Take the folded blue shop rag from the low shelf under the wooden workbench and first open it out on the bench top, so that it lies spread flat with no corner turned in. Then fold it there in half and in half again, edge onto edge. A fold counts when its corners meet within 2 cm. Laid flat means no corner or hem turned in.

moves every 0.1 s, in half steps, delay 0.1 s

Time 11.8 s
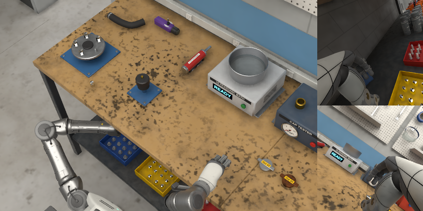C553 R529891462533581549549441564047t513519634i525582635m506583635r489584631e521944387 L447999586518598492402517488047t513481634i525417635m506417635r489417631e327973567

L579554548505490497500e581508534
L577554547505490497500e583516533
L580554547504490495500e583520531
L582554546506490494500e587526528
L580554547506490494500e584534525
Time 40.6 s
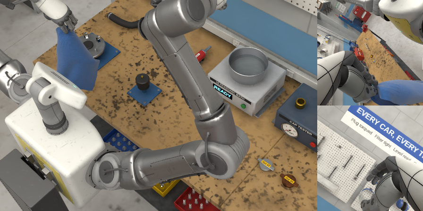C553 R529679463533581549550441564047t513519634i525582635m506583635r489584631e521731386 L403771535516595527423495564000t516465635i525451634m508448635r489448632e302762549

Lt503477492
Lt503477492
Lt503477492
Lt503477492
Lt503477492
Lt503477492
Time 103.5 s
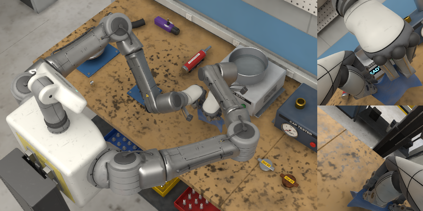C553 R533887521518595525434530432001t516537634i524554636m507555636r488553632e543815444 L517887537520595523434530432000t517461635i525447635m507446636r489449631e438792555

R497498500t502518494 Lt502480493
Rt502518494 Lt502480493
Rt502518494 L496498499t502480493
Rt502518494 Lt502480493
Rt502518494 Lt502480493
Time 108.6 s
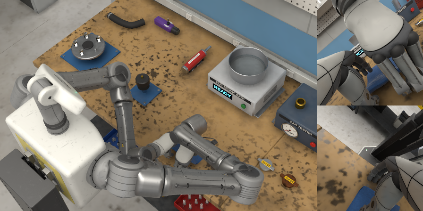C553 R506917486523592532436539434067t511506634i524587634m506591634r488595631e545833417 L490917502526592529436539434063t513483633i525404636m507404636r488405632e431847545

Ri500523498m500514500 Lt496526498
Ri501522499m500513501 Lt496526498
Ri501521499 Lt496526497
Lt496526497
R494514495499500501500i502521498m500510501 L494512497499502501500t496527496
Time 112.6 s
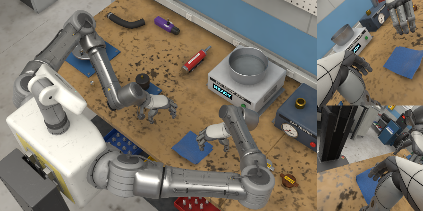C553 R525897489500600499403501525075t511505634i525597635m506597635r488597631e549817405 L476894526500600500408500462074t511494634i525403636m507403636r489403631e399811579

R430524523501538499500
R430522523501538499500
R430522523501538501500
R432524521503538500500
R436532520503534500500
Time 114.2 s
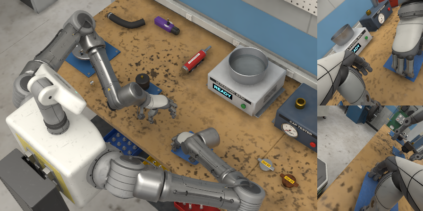C553 R497919496500600500426500567075t511505634i525596635m506596635r488597631e544836404 L476894526500600500408500462074t511494634i525403636m507403636r489403631e399811579

R499484499m501501501
R503466497
R518450486500500500500
R536442473m500499500
R553444457
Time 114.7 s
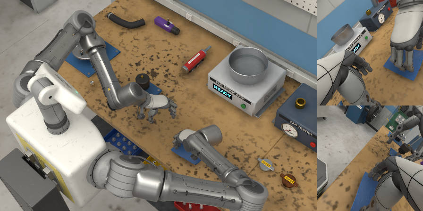C553 R500911494500600500426500567075t511506634i525596635m507597636r488597631e545832402 L476895526500600500408500462074t511494634i525403636m507403636r489403631e399811579

R567448450
R573450447
R570452450e504430457
R558458458e500446465
R541470470e498470476
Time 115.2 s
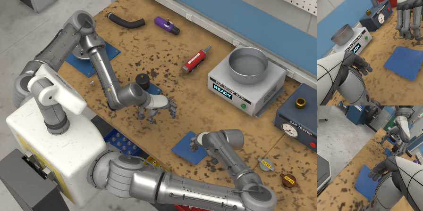C553 R518898481500600501426500567075t511506634i525596635m507596636r488597631e547813388 L476894526500600500408500462074t511494634i525403636m507403636r489403631e399811579

R519484485e500484492
R504494496e502494504
Re500506506
hold
hold
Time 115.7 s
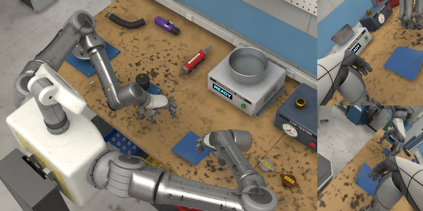C553 R523895479500600500426500567075t511506634i525596635m507596636r488597631e547808384 L476894526500600500408500462074t511494634i525403636m507403636r489403631e399811579

hold
hold
hold
hold
hold
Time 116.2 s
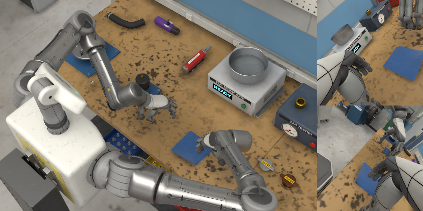C553 R523895478500600500426500567075t511506634i525596635m507596636r488597631e547808384 L476894526500600500408500462074t511494634i525403636m507403636r489403631e399811579

hold
hold
hold
hold
hold
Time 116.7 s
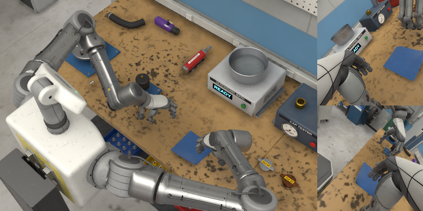C553 R523895479500600500426500567075t511506634i525596635m507596636r488597631e547808384 L476894526500600500408500462074t511494634i525403636m507403636r489403631e399811579

done
